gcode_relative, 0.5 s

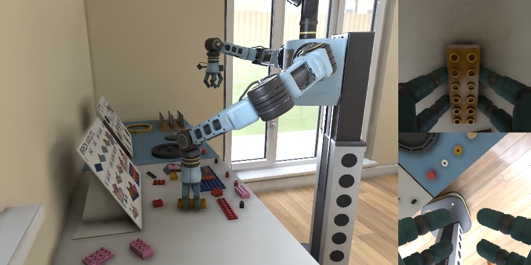R 421 -339 317, 0 0 -100, -34 -94 0, 22, tips 19 -19 109, 19 19 109, -19 20 109, -19 -20 109. L 459 302 21, 0 0 -100, 7 -100 0, 25, tips 19 19 130, 19 -22 131, -19 -21 131, -19 20 131. Base. Camera 336 1191 511, 10 -96 -27, -99 -10 -1

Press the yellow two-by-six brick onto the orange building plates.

T1 G91 G1 X0.0 Y0.0 Z0.0 A0.0 B0.0 C0.0 S22.1
T2 G91 G1 X-0.5 Y-0.3 Z28.3 A0.0 B0.0 C0.0 S10.3
T2 M100 (thumb) 0.0 1.1 0.3
